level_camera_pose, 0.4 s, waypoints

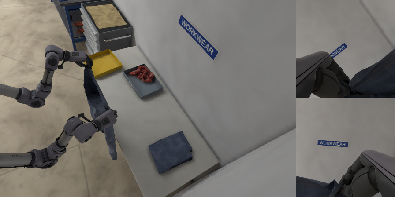R -70 925 535, 12 70 70, 84 -45 31, 0, tips 11 39 123, 20 48 125, 5 50 127, -11 47 122, -28 48 109. L -236 900 833, 48 87 12, -84 50 -21, 0, tips 11 -42 123, 21 -49 125, 5 -51 127, -11 -47 122, -28 -48 109. Base. Camera 2415, 13 81 57, 99 -16 0
R482731384512570570584455531000t500500500i500500500m500500500r500500500l500500500 L441725458548587512416550479000t500500500i500500500m500500500r500500500l500500500 B500500500

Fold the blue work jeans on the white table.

R481743382512572568584456532000t508533482i498480490m500486492 L439737458547588511415548480000t509467482i498521489m500512493r499499500l500499501
